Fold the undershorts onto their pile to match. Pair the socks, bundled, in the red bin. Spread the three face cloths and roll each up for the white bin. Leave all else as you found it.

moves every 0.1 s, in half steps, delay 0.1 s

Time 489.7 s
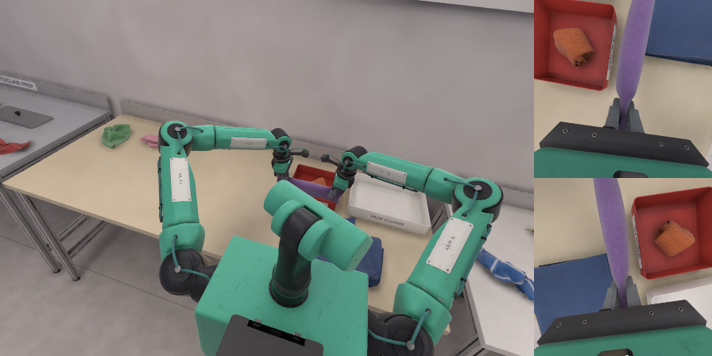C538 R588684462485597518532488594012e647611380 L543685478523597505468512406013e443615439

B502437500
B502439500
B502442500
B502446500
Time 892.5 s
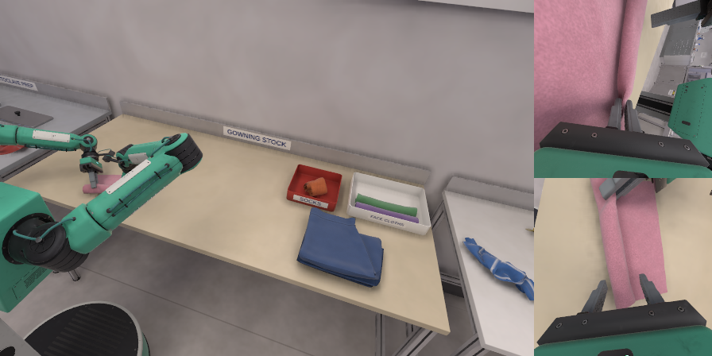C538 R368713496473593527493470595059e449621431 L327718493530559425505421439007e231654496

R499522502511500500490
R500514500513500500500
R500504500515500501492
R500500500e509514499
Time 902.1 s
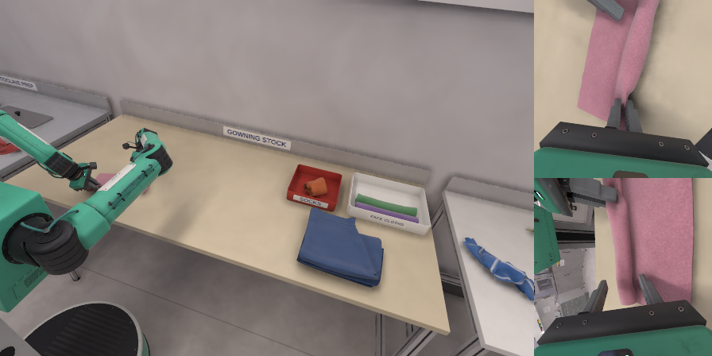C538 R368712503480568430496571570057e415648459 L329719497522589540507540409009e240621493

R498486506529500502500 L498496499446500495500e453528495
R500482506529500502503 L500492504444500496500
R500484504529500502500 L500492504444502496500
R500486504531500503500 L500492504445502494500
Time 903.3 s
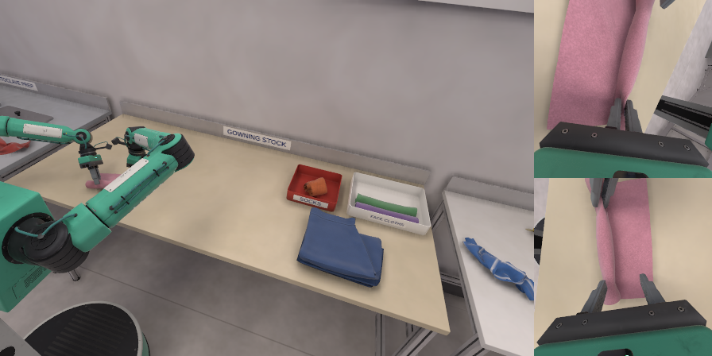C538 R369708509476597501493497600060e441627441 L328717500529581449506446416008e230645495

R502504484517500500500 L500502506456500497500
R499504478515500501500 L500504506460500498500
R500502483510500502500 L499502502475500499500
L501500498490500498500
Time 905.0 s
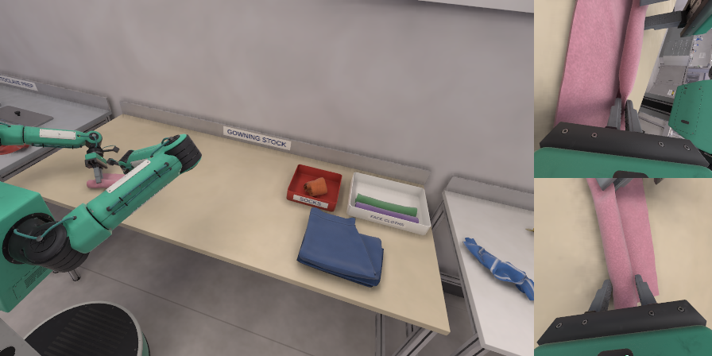C538 R369718504476589540501459591043e448623434 L328718502531559425504420440008e236656497

R500500500504500501492
R499498504
R499500502500500500493
R499500502
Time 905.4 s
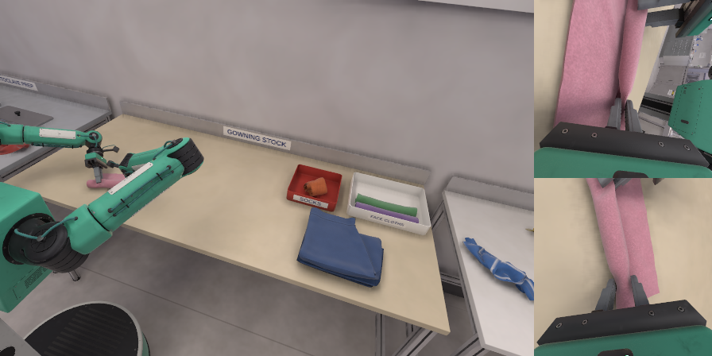C538 R369718504476587543501455589029e449625433 L328718502531559425504421439008e236656497

R499500502500500500490
hold
R500498500500500500493
hold
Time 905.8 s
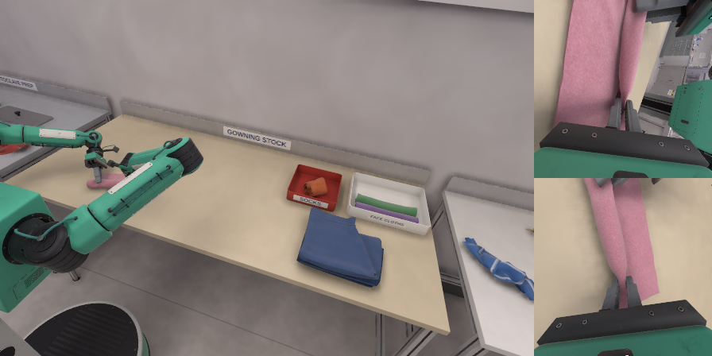C538 R369719505476587543501456590010e449625433 L328718502531559425504421439008e236656497

hold
hold
hold
R501498498500500500504
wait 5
L499492491500504500512
L499484485500506500528
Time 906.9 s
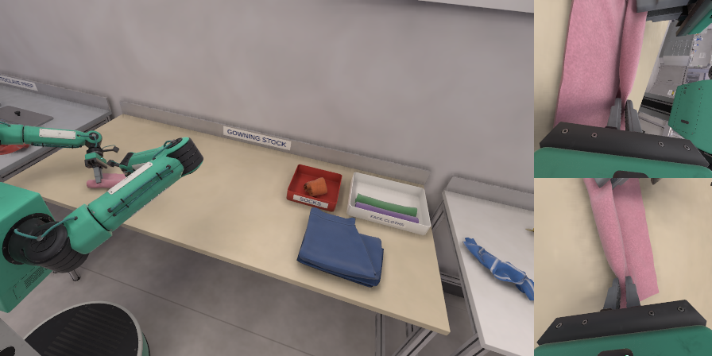C538 R369718505476587543501456590010e449625433 L328718502530559425504420439008e236655497

L501480485500508500500
L500482489500508500520
L500484494500506500500
L499488497502506501503
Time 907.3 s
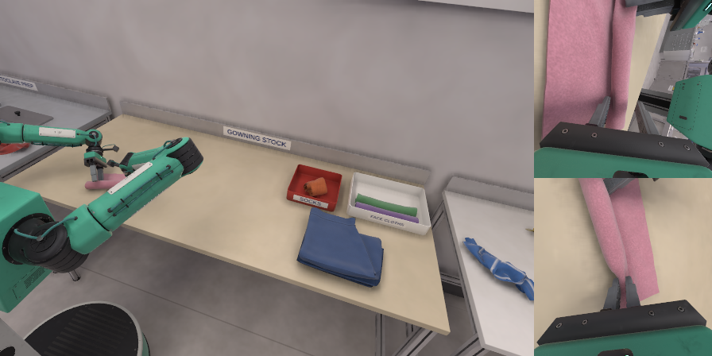C538 R370718505476587543501456590010e449625433 L328715500527559424501421439052e236654497

L500492506508504501500
L501494515515502501503
L501494522517500500500
R499500497498500499500 L499496521520500499500
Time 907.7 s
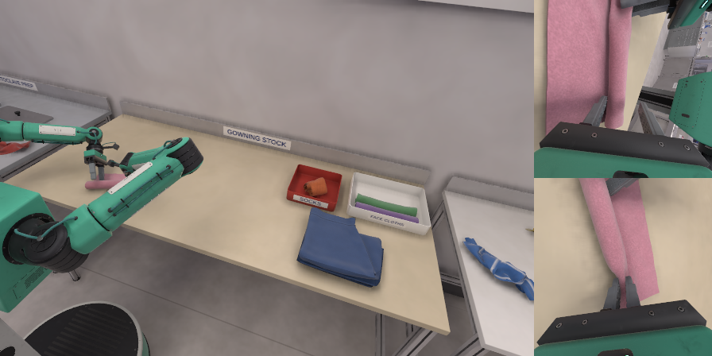C538 R370718505476587543501456590010e449625433 L328713501524563426500424435058e237652498

R501500498479502499500e498518510 L501494515523500500500
R501500498456502499500e489534524 L501490509526500499500
R501498498442500500500 L500486506528500500500
R499494502440498501500 L498484506528500500500
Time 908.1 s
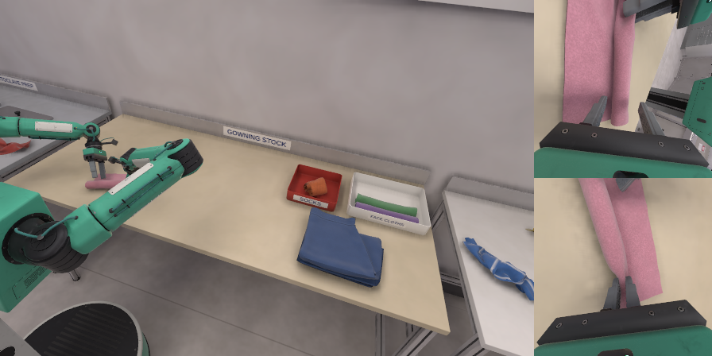C538 R370718505477593529502470595010e448628435 L328712505524574437499436423058e235647497

R499492502440500501500 L500484504530500500500e488460491
R498494499440500501500 L500486504530498500500
R498494499449500500500 L500490504536500501500
R499496502459500502500 L500496506543500499500
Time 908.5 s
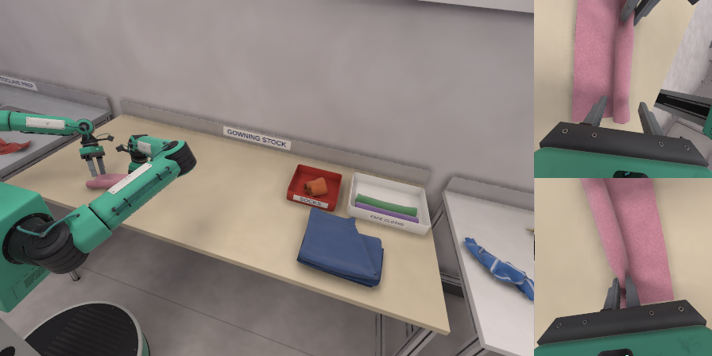C538 R370717506476596487501514599010e440635444 L328709507525586455499453411058e232639495

R500498500463500501500 L501496509548500498500
R501498498464500499500 L501496509548500498500
R500496500464500499500 L502496507547500500500
R502496501464500499500 L500498506547498500503e500458489
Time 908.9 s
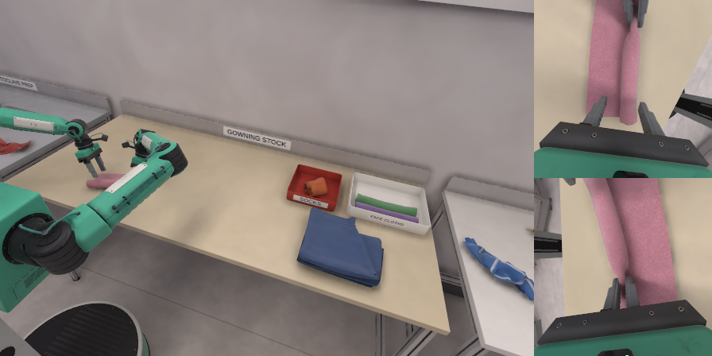C538 R369717506475587457501545589010e428644453 L328709509525596489499489401058e228629491

R500498500461500501500 L500498500536498501500
R500500500460500500500 L500500494523500500500
R500504500468500499500 L500502494513500500500
R500502500479498499500 L500500494508500501500
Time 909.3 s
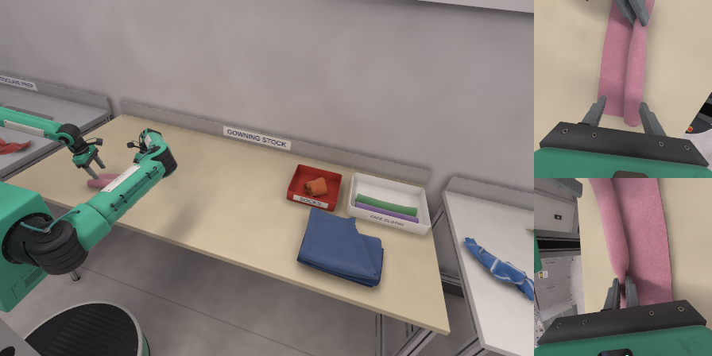C538 R369716507474573437501565576010e418651458 L328709509525596511499511401061e228624490

R501500496485498499500 L501500492506500500500
R501500496487500500500 L501500492504500500503
R500506494485500501500e450510514 L500500494504500500500
R500506494483500500500e427488520 L500500494506500500500
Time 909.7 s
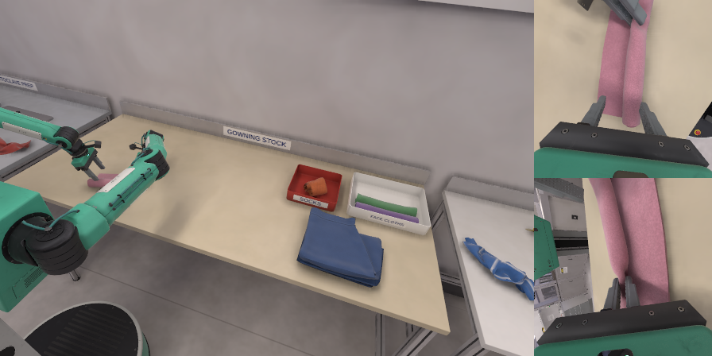C538 R369717508475565428501575567010e411656461 L328709508525596516499516401064e228623490

R500498500e428480516 L500500494e504500501
R501496503e459492508 Le508494501
hold
hold
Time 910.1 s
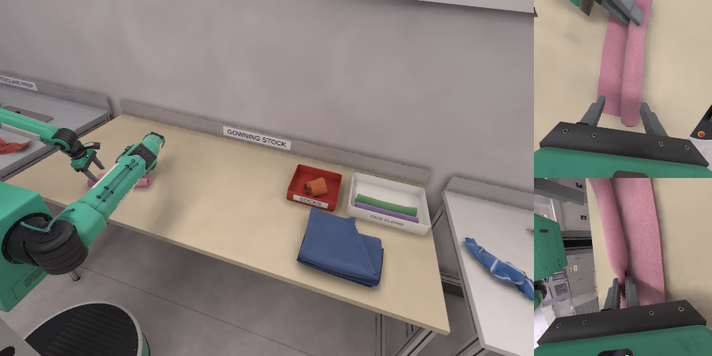C538 R369717508475559423501579561010e399652463 L328710508525595518499519402064e228622490

hold
hold
L500510487517500500495
L502522477532500499493
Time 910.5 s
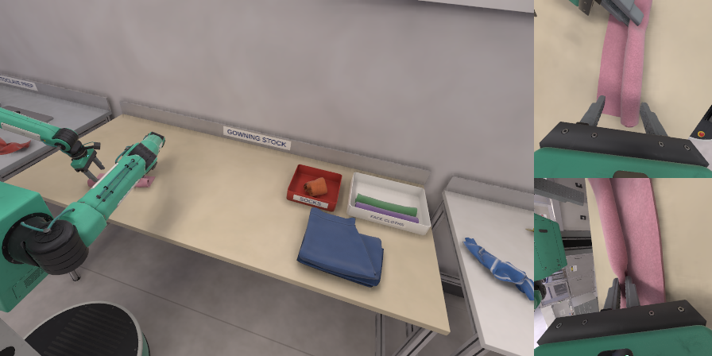C538 R369717508475559424501579561010e399652463 L328710508525595518499519402064e229622489

L503526480528500500500
L503526492515500499500
L502526501511500500500
L499522502511500500488
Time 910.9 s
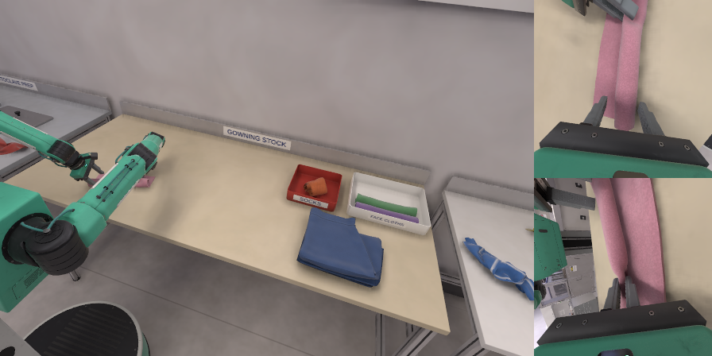C538 R369717508475559424501579561010e399652463 L328715505525590534499536407057e232623491

L500512500513500499500
L502506501515500499492
L502502501513498500500
R501498496 L502500501506500500492
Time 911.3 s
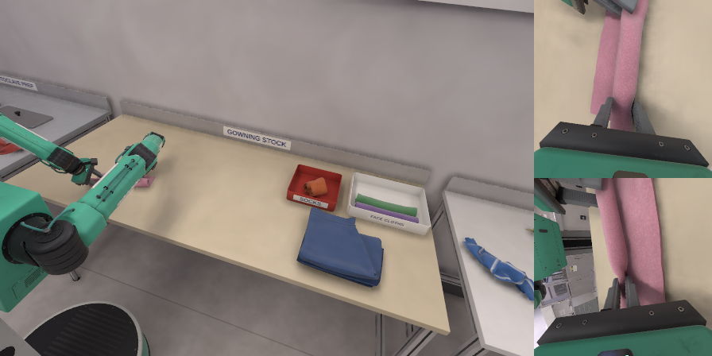C538 R369717508475559424501579561010e399652463 L328719505526587543499544410037e233626493

L499500502
L499500502500500500492
L501500503
L502500501500500500490
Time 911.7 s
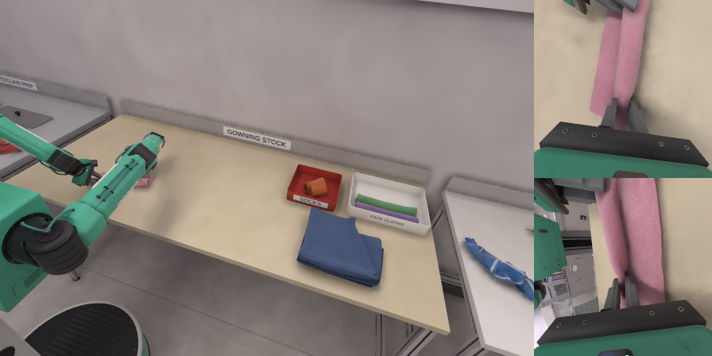C538 R369717508475559424501579561010e399652463 L328719506526586545499547412022e234627493

L500498500
L500498500499500502493
L500498500
hold
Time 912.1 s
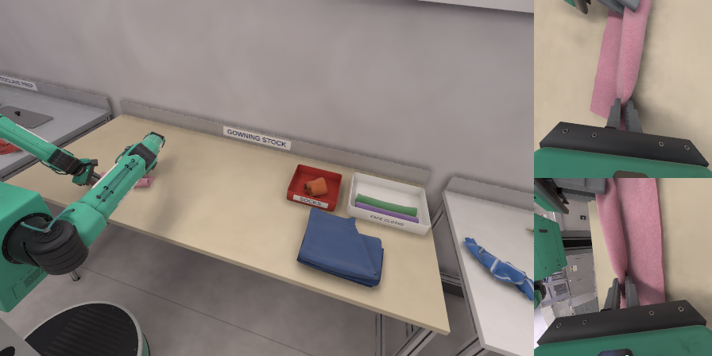C538 R369717508475559424501579561010e400652463 L328719507525586545499546411010e234627493

hold
hold
L501498498500500500504
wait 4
R502490490500500500510
R500482483500500500526
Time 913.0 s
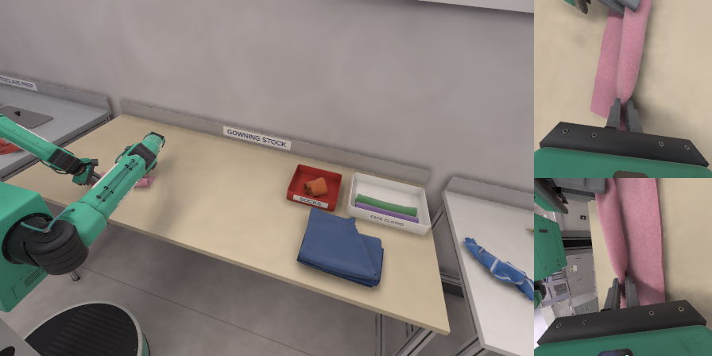C538 R369717508475559424501579561010e399652463 L328719507525586544499546411010e234627493

R500480483e522488493
R500482487500500500516e518502498
R503486492e511506498
R501488496500500500503e504510500
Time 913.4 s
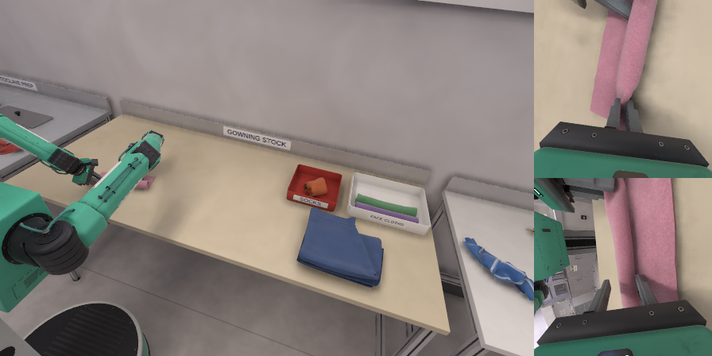C538 R369714505475559424501579561052e404648462 L328719507525586544499546411010e234627493

R500492504506500500500e500504500
R501492515515500501503
R501496520519500501500
R501496520519500501500 L501500498498500499500
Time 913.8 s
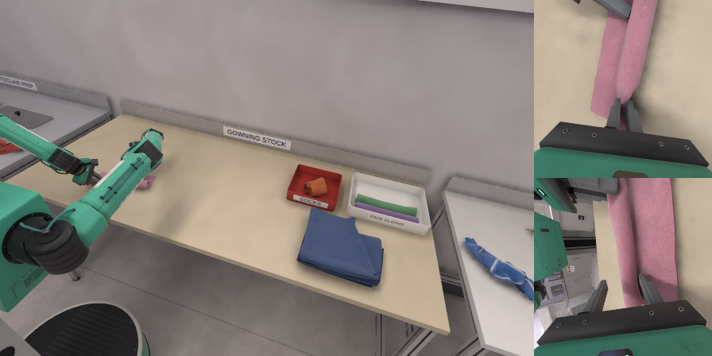C538 R369712507475563427501576565058e406646462 L328719507525586544499546411010e234626493

R499494515522500499500 L501500498481500499500
R500490506522500499500 L500500496463500501500e492486493
R499488502522500499500 L500498496454500502500
R501486503522500499500e533480487 L501498498452500502500
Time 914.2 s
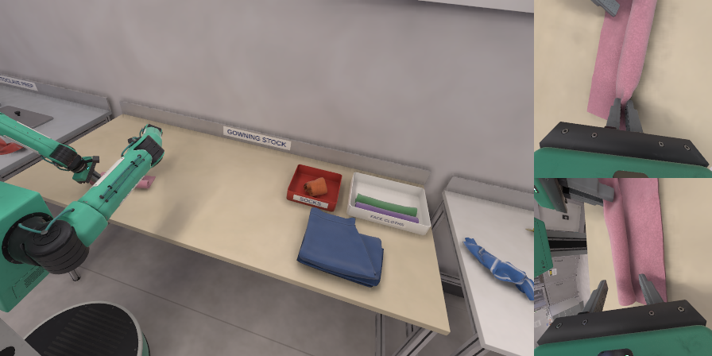C538 R369711511475573437501566575058e409641460 L328719507525591533499534406010e232625492

R500486504523500500500 L501496503453500500500
R502488505523502502500 L500494504453500500500
R501488503521500501500 L500494504453502500500
R499490502522500499503 L501494503453502500500
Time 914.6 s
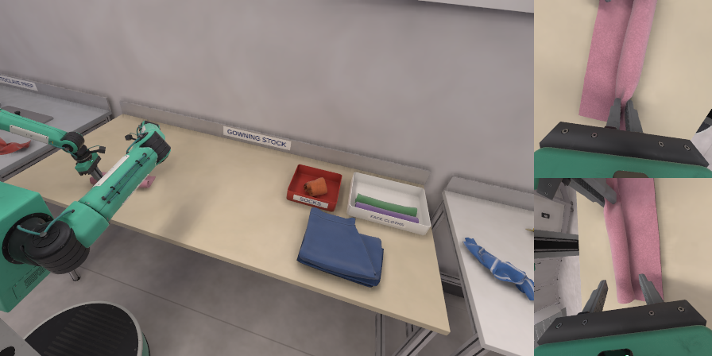C538 R369709512475583450501552585058e416634457 L328718508525597501500501400010e230628492

R500492504532500499500 L502496501458500499500
R502496507543500499500 L502496501461500501500
R502496507547500500500 L502496501463500501500
R502496507547502500500e537456465 L501496503464500499500
